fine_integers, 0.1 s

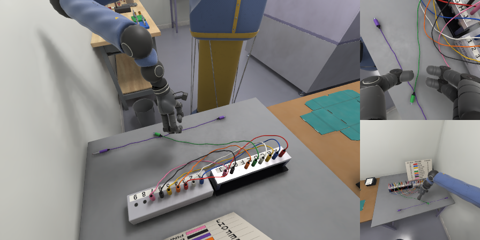R 710 -158 126, 3 29 -96, 100 -3 3, 25, tips 0 -24 158, 15 23 160, -15 23 160. Base. Camera 1154 -40 652, -66 -17 -73, -19 98 -5
71031,-15848,12581,-21073,-20456,-3385,2497,0,-2446,15832,1517,2270,15977,-1517,2333,16030,0,0,0

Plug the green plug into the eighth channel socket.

70144,-20559,10287,-23546,-20737,-1461,2495,0,-2437,15834,1517,2262,15985,-1517,2315,16021,-1,-6,-1
